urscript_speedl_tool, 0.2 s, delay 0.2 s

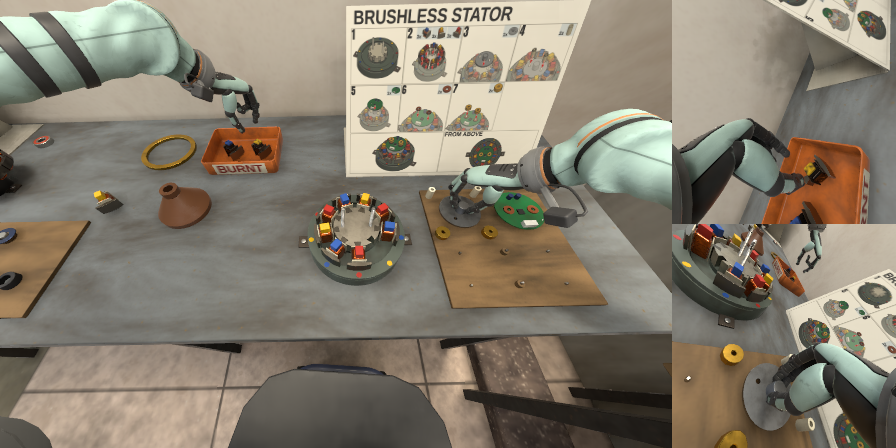R 242 353 267, 0 100 0, -72 0 70, 13, tips 13 26 105, 19 51 105, 6 52 105. L -199 294 457, 0 100 0, -55 0 -84, 15, tips 13 -19 105, 13 -59 106, 5 -36 60. Base. Head 3 41. Camera 1229, -1 84 54, 100 2 0

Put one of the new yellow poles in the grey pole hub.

speedl(in_tool([0.001, 0.001, -0.001, 0.00, 0.00, 0.00]), a=5) # right
rq_move(255) # right
set_thumb([0.000, 0.000, 0.000]) # right
set_index([0.000, 0.000, 0.000]) # right
set_middle([0.000, 0.000, 0.000]) # right
speedl(in_tool([-0.101, 0.189, -0.023, 0.01, -0.01, 0.19]), a=5) # left
rq_move(205) # left
set_thumb([0.000, 0.000, 0.000]) # left
set_index([0.000, 0.000, 0.000]) # left
set_middle([0.000, -0.004, 0.007]) # left
set_base([0.000, 0.000, 0.00])
set_head([0.00, 0.00])
